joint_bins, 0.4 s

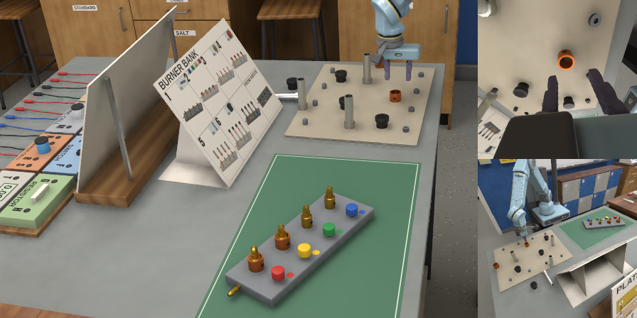R joints 42 35 -1 102 -12 50 35, 438 -348 84, 0 0 -100, -100 3 0, 44. Torso joints 518. Base. Camera 262 1320 860, 31 -80 -52, -95 -30 -11

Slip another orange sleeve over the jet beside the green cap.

128 135 128 131 132 116 131 156 128 128 128 128
